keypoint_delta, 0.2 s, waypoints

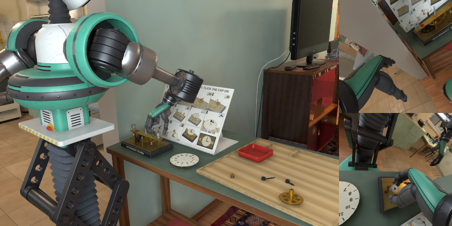R -71 471 1262, 2 100 0, -99 2 -17, 36, tips 15 22 124, 24 73 125, 6 73 125, -10 41 63, -21 39 57. L -454 449 1377, 0 100 0, -68 0 -73, 96, tips 15 12 123, 21 -106 124, 4 -106 125, -13 -107 122, -28 -104 102. Base. Camera 1390, -1 29 96, 100 5 0

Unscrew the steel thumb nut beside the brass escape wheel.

R501500499498500474493498529t500500500i500499500m500500500r500500502l500500503 L500500501500500498501500498 B500500500
